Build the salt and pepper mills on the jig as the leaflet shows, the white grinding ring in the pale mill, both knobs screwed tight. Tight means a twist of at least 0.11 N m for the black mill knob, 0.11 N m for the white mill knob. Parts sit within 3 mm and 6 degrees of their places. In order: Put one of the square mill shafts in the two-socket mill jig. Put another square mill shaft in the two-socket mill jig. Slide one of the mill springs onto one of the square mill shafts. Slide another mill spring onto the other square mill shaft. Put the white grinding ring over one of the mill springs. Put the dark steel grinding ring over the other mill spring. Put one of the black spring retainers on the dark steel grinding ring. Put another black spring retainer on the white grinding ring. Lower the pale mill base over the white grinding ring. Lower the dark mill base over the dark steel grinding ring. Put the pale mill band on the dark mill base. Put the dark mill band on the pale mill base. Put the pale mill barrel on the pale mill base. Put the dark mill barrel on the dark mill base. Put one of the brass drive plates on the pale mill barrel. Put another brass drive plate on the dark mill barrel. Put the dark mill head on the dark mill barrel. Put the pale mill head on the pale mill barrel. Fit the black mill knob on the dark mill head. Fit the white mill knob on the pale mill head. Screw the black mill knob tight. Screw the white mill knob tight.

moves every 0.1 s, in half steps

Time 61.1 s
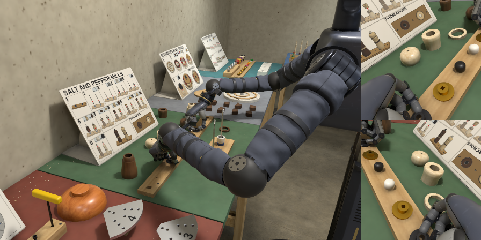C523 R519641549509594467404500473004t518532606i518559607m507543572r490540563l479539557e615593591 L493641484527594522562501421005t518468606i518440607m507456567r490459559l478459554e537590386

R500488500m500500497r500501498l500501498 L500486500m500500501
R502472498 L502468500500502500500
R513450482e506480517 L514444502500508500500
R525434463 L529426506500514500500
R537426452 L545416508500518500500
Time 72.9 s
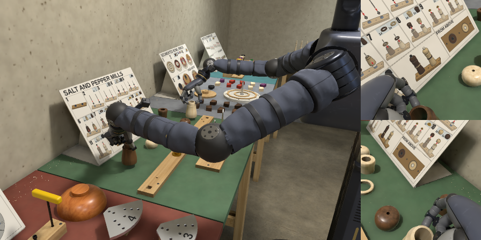C523 R516624591505594467401500485018t517524607i517568608m506545563r490542556l478542551e615579599 L458624482527594521561500421017t517476606i517431608m507456567r490460559l479460554e522580405

R528446427498496500500 L576446506500510500500
R531442419498494500500 L582442507500512500500m500499497r500499498l500499498
R531442417 L585442509500514500500
R529444417500496500500 L585444509500514498500
R529444417500494500500 L585444509500514498500m500499499r499498499e504478468
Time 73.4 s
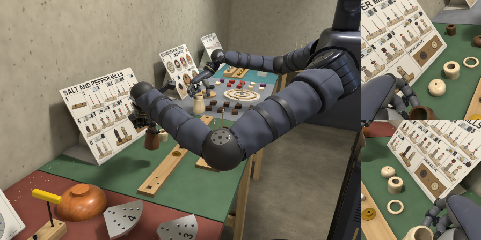C523 R523610572506594467402500482018t517524607i517568608m506545563r490542556l478542551e622576603 L477611484528594518553500415017t517476606i517431608m507456563r491459557l478459551e525578393

R529444417 L585442509500514498500
R530444415498496500500 L587444510500514498500
R530444415498494500500 L587444512500514498500
R530446415 L585444511500512498500
R530448415500496498500 L585446509500512500500
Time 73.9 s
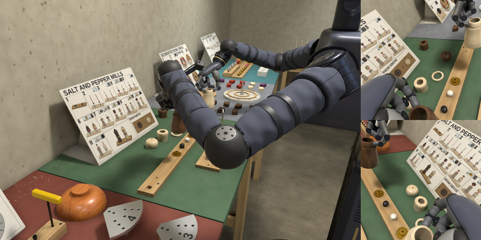C523 R531595549507594467403500478018t517524607i517568608m506545563r490542556l478542551e620573604 L501595487531594514542500409018t517476606i517431608m507455562r490458556l478459551e526573388

R532450413500494498500 L589450510500514500500
R532450411e460484495 L589450510500514498500
R532456413498496500500 L589456510500514498500
R529464417498496500500 L585464509500512498500
R523486434500496500500 L565484509500508498500
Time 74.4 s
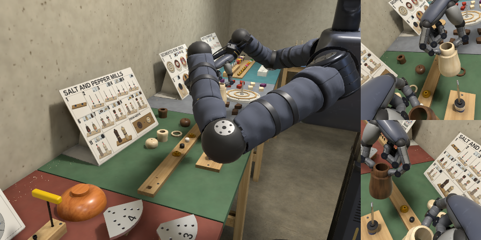C523 R541582523509594467403500474018t517524607i517568608m506545563r490542556l478542551e609570601 L527582490532594510530500405018t517476606i517431608m507455562r490458556l478459551e524570389

R514504457 L542504506500506500500
R507508481 L520508503
hold
L502500500500500498500
L500500500
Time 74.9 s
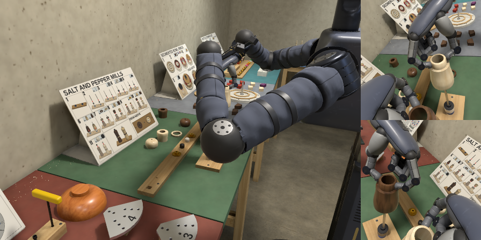C523 R543583518509594467404500473018t517524607i517568608m506545563r490542556l478542551e606571599 L533582491532594510527500404018t517476606i517431608m507455562r490458556l478459551e524571390

R500502500 L500502500
R500516500 L500516498
R502536500 L500536498
R502558500 L500558500
R500574498 L500574500
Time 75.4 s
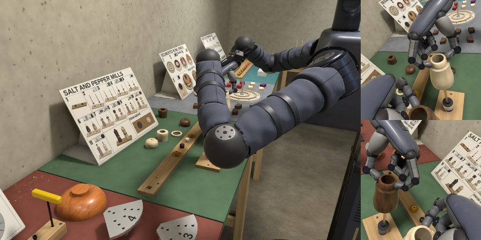C523 R543590518509594467404500473018t517524607i517568608m506545563r490542556l478542551e609575599 L533590490533594510527500404018t517476606i517431608m507455562r490458556l478459551e526574388

R500586500 L500586500
R500590500 L500590500
R502584500 L502584500
R502572500t501503499i500494498r500501500 L502574498
R500556500 L500560498
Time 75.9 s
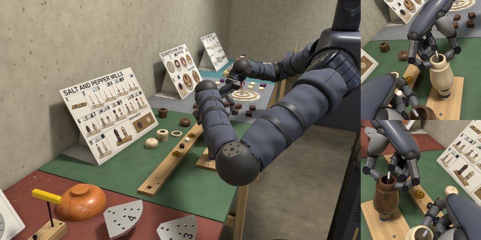C523 R543613518509594467404500473018t517524607i517568608m506545563r490542556l478542551e617585597 L533612490533594510527500404018t517476606i517431608m507455562r490458556l478459551e532582384

R500546500 L500548500
R500540500 L500542500
R500538500 L500540500
R502532498 L500532500
R500524500 L500524500
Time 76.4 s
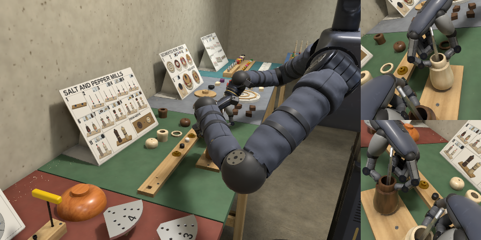C523 R543624518509594467404500473018t518524607i517568608m506545563r490543556l478542550e620589595 L533624490533594510527500404018t517476606i517431608m507455562r490458556l478459551e535586384

R500514500
hold
hold
Rt500502499i501495498 L500502500i500504499
Rt500501500i500498500 Lt500499500i500501500
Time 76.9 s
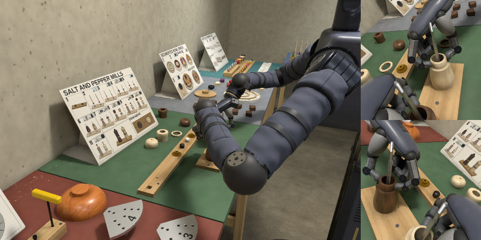C523 R543625517509594467404500473018t518524607i517568608m506545563r490543556l478542550e621590595 L533626490533594510527500404018t517476606i517431608m507455562r490458556l478459551e536586384

Rt500499500i500501500 Lt500501500i500499500
Rt500498500i500502500 Lt500503500i500498500
Rt500496500i500503499 Lt500504501i500497500
Rt499495501i499504500 Lt499505501i499496500
Rt498490504i498511503m500499505r500498504l501498504 Lt498509504i498490504m500501505r500500503l500500503
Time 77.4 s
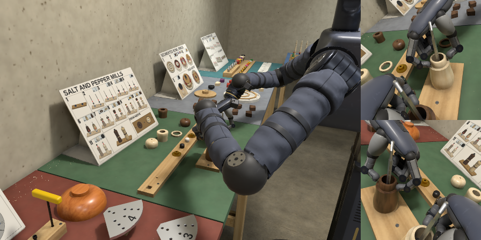C523 R543626518509594467404500473025t517519608i516573608m506545563r490543556l478542551e621590595 L533626490533594510527500404025t516481607i517426608m507455563r490458556l478459551e536587384

Rt498493503m500499506r500499503l501497504 Lm500502507r500501504l500501503
Rm500500506r500498506l500499504 Li499495502m500502507r500500505l501502506
Rm500500506r500500504l500500502 Lm500500506r500500504
R500496502m500500505r500500504l500500502 L500496500m500500505r500500503l500500503
R499482508m500499504r500500502 L492484497r500500502l500500502e492486499
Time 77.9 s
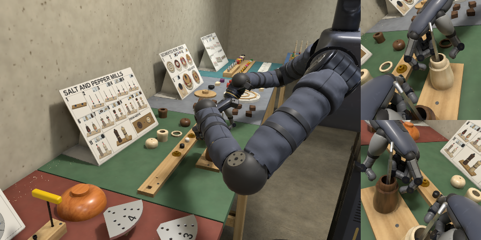C523 R543625518509594467404500473035t516513610i515581611m506544573r490541563l478540556e621590595 L533625490533594510527500404034t515487611i515420611m507457573r490458563l478460558e536587384

R495470520r500500502l500500502 L482470496r500500502
R495472536m500500501r500500502 L468470500
R499486552500502500500l501500502 L457482508500502500500r500501501l501500501
R513510570500504500500r500499501 L453502538500504500500r500501501
R527534582500508500500r500499501e571468528 L454518569500504500500
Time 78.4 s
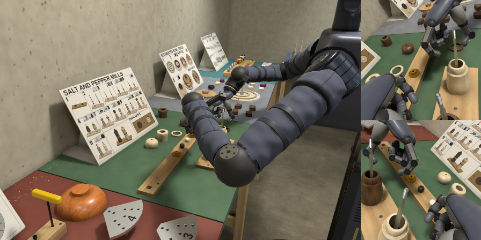C523 R543621529508594467403500474035t516513610i515581611m506544574r490541566l479540558e626584600 L524621493533594509526500403034t515487611i515420611m507457574r490459565l479461559e532585388

R536548590500510500500l500500501 L456528587498506502500r500501501
R542550592502510500500 L457532593498506502500
R540550590502510500500 L457532593500506502500
R539548586500510500500 L457532591502506502500
R531538569500506500500 L455532591502506502500
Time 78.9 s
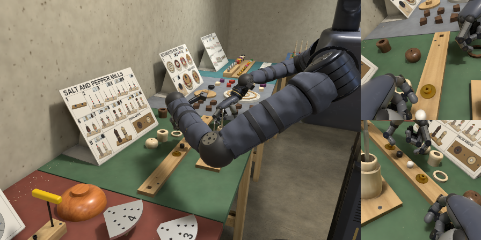C523 R554635555505594467401500484035t516513610i515581611m506544574r490540566l478540559e647575605 L510630520534594506519500402034t515487611i515420611m507457574r490460566l479461559e525590416

R522526547502504500500 L455532593500506502500
R511514524 L455532593499504504500
L458530587501504504500
L467524566502504502500
L478516545
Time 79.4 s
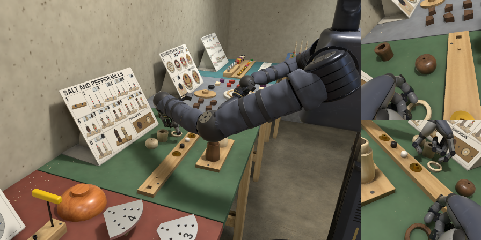C523 R556638560505595468401500485035t516513610i515581611m506544574r490540566l478540559e651572606 L501637540533594504514499401034t515487611i515420611m507457574r490460566l479461559e525588445

L489508523
L495502507
hold
hold
R488514498 L499516508
